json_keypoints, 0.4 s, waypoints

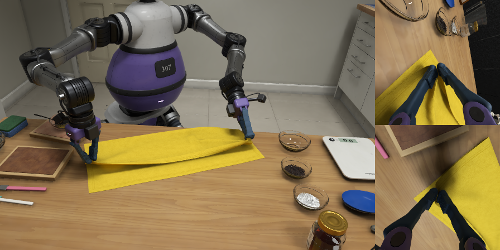R 527 -555 808, 1 1 -100, -21 98 0, 2. L 741 -90 802, 77 -35 -53, 40 -38 83, 1. Camera 1231 -802 1356, -64 56 -53, 65 76 2
{"right": {"points": [526.2, -555.4, 927.9, 529.3, -565.3, 807.9, 524.8, -544.1, 808.0]}, "left": {"points": [648.8, -48.0, 866.0, 745.5, -94.5, 811.0, 737.1, -86.5, 793.6]}}

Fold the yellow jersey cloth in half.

{"right": {"points": [551.2, -565.9, 904.9, 553.4, -576.1, 784.9, 550.8, -556.2, 784.9]}, "left": {"points": [668.3, -56.5, 849.1, 764.8, -102.8, 793.9, 756.9, -95.1, 777.2]}}
